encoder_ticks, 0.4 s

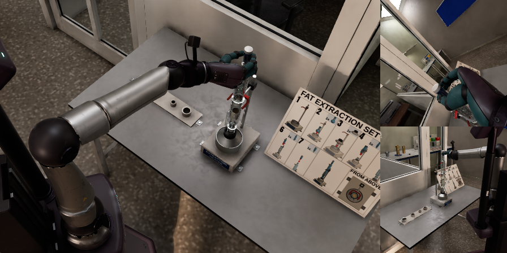R joints -45 3 -14 100 89 -31 1, 596 225 519, 77 60 -22, 61 -79 -2, 16, tips 15 30 124, 23 61 125, 7 61 125, -10 43 56, -22 42 51. Torso joints 525. Camera 186 -461 1313, 20 53 -83, 95 -30 3
1536,2078,1893,3190,3064,1700,2060,16,15,30,124,23,61,125,7,61,125,-10,43,56,-22,42,51,525

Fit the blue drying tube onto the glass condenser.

1536,2082,1893,3201,3037,1700,2091,1,17,60,111,21,44,118,5,49,120,-10,43,56,-22,42,51,525
